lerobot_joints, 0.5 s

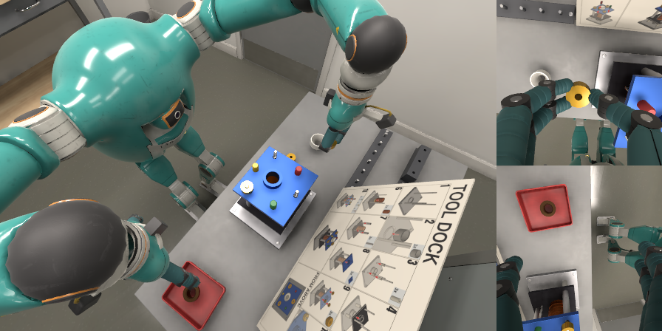R joints 140 80 -85 97 123 -107 -128, 458 -250 226, -16 1 -99, -99 1 16, 126, tips 0 -75 146, 12 74 146, -12 74 147. L joints 134 57 -82 77 -71 99 -38, 579 146 189, 0 0 -100, 3 -100 0, 16, tips 0 18 144, 12 -15 146, -12 -15 146. Torso joints 363. Base. Camera 626 -185 634, -32 34 -88, 79 61 -6
{"right_j1.pos": 140.0, "right_j2.pos": 80.0, "right_j3.pos": -85.4, "right_j4.pos": 97.3, "right_j5.pos": 122.8, "right_j6.pos": -107.3, "right_j7.pos": -128.3, "right_grip.pos": 100, "right_thumb_x.pos": 0.0, "right_thumb_y.pos": -75.3, "right_thumb_z.pos": 145.6, "right_index_x.pos": 11.5, "right_index_y.pos": 74.3, "right_index_z.pos": 146.3, "right_middle_x.pos": -11.5, "right_middle_y.pos": 73.6, "right_middle_z.pos": 146.9, "left_j1.pos": 134.0, "left_j2.pos": 56.9, "left_j3.pos": -82.4, "left_j4.pos": 76.6, "left_j5.pos": -70.9, "left_j6.pos": 98.9, "left_j7.pos": -38.5, "left_grip.pos": 13, "left_thumb_x.pos": 0.0, "left_thumb_y.pos": 18.0, "left_thumb_z.pos": 144.5, "left_index_x.pos": 11.5, "left_index_y.pos": -15.0, "left_index_z.pos": 146.0, "left_middle_x.pos": -11.5, "left_middle_y.pos": -14.7, "left_middle_z.pos": 146.0, "t1.pos": 363.5, "forward.pos": 0.0, "left.pos": 0.0, "turn_left.pos": 0.0}

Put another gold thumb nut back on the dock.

{"right_j1.pos": 140.1, "right_j2.pos": 80.1, "right_j3.pos": -85.4, "right_j4.pos": 97.3, "right_j5.pos": 122.8, "right_j6.pos": -107.3, "right_j7.pos": -128.3, "right_grip.pos": 100, "right_thumb_x.pos": 0.0, "right_thumb_y.pos": -74.6, "right_thumb_z.pos": 145.5, "right_index_x.pos": 11.5, "right_index_y.pos": 74.2, "right_index_z.pos": 146.4, "right_middle_x.pos": -11.5, "right_middle_y.pos": 73.5, "right_middle_z.pos": 147.0, "left_j1.pos": 141.4, "left_j2.pos": 42.5, "left_j3.pos": -85.8, "left_j4.pos": 65.0, "left_j5.pos": -66.3, "left_j6.pos": 100.0, "left_j7.pos": -5.3, "left_grip.pos": 1, "left_thumb_x.pos": 0.0, "left_thumb_y.pos": -4.8, "left_thumb_z.pos": 133.6, "left_index_x.pos": 11.5, "left_index_y.pos": 2.8, "left_index_z.pos": 138.2, "left_middle_x.pos": -11.5, "left_middle_y.pos": 3.0, "left_middle_z.pos": 138.2, "t1.pos": 363.1, "forward.pos": 0.1, "left.pos": 0.0, "turn_left.pos": 0.0}
